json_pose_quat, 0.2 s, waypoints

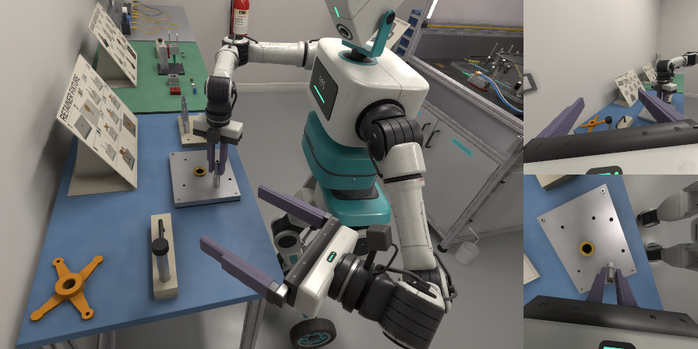R 418 18 97, 0 0 -100, -93 37 0, 22. L 396 435 344, 73 -68 -7, -68 -73 2, 128. Base. Camera 446 761 709, -17 -75 -64, -99 13 11
{"right": {"position": [0.418, 0.018, 0.097], "rotation": [0.000, -0.560, 0.829, 0.001], "gripper": 0.022}, "left": {"position": [0.396, 0.435, 0.344], "rotation": [0.255, 0.684, -0.260, 0.632], "gripper": 0.128}, "base": [0.000, 0.000, 0.000]}

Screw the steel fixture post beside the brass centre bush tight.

{"right": {"rotation": [0.001, -0.429, 0.903, 0.001], "gripper": 0.001}, "left": {"rotation": [0.254, 0.684, -0.259, 0.633]}}
